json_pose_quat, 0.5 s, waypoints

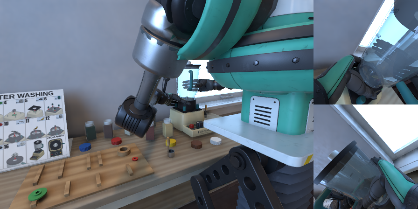R 520 -121 239, 14 98 -10, 99 -14 0, 96, tips 15 -32 111, 21 125 111, 4 125 113, -12 126 109, -29 120 89. L 526 -105 144, -22 -90 -37, -97 23 1, 96, tips 15 10 123, 20 -103 125, 3 -102 126, -13 -100 122, -29 -101 104. Base. Camera -214 372 343, 90 -36 -24, -38 -92 -3
{"right": {"position": [0.520, -0.121, 0.239], "rotation": [0.439, -0.562, -0.485, -0.506], "gripper": 0.096, "thumb": [0.015, -0.032, 0.111], "index": [0.021, 0.125, 0.111], "middle": [0.004, 0.125, 0.113], "ring": [-0.012, 0.126, 0.109], "little": [-0.029, 0.120, 0.089]}, "left": {"position": [0.526, -0.105, 0.144], "rotation": [0.442, 0.515, -0.649, 0.344], "gripper": 0.096, "thumb": [0.015, 0.010, 0.123], "index": [0.020, -0.103, 0.125], "middle": [0.003, -0.102, 0.126], "ring": [-0.013, -0.100, 0.122], "little": [-0.029, -0.101, 0.104]}, "base": [0.000, 0.000, 0.000]}

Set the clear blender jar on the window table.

{"right": {"position": [0.515, -0.123, 0.240], "rotation": [0.439, -0.560, -0.486, -0.507], "middle": [0.004, 0.126, 0.112], "little": [-0.029, 0.121, 0.089]}, "left": {"position": [0.524, -0.106, 0.145], "rotation": [0.445, 0.516, -0.646, 0.343], "gripper": 0.082, "thumb": [0.019, -0.037, 0.124], "index": [0.021, -0.078, 0.128], "middle": [0.004, -0.085, 0.126], "ring": [-0.011, -0.091, 0.123], "little": [-0.030, -0.101, 0.104]}}
